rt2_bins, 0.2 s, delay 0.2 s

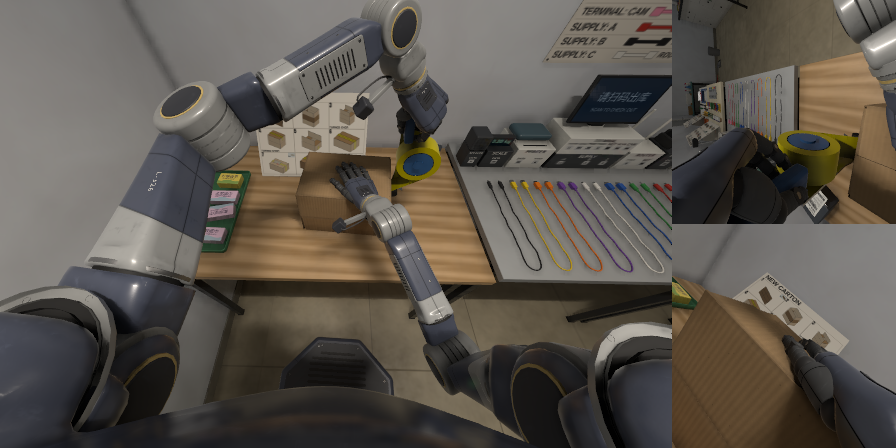R 549 -10 906, 41 16 -90, 83 33 44, 30, tips 57 103 74, 27 144 96, 4 154 101, -18 145 97, -39 123 85. L 591 -146 1119, 61 -5 -79, 45 84 30, 14, tips 27 -30 124, 22 -65 126, 3 -52 123, -11 -42 115, -21 -42 101. Base. Head 3 56. Camera 104 2 1434, 56 3 -83, 6 -100 0

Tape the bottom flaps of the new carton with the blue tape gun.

0 128 128 128 128 128 128 183 128 128 128 128 128 128 128 128 129 128 128 128 128 128 128 128 131 141 125 128 128 254 128 128 128 128 128 128 128 128 128 128 128 128 128 128 128 128 128 128 128 128
